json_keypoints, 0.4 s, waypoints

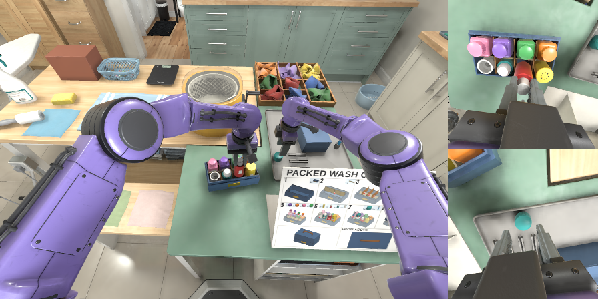R 650 -240 81, 0 0 -100, 100 -2 0, 47. L 542 -56 142, 0 0 -100, 7 -100 0, 23. Base. Head 0 52. Camera 126 0 740, 62 0 -79, 0 -100 0
{"right": {"points": [649.6, -240.3, 200.8, 616.1, -239.3, 80.8, 683.0, -240.4, 80.8]}, "left": {"points": [542.4, -56.3, 261.9, 543.7, -77.8, 141.9, 540.7, -35.1, 141.9]}, "base": [0.0, 0.0, 0.000], "head": [0.000, 0.907]}

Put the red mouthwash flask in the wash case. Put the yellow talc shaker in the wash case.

{"right": {"points": [649.5, -240.4, 200.8, 616.1, -239.3, 80.8, 682.9, -240.4, 80.8]}, "left": {"points": [542.7, -55.4, 250.5, 543.3, -65.5, 130.5, 541.9, -45.5, 130.5]}, "head": [0.002, 0.908]}
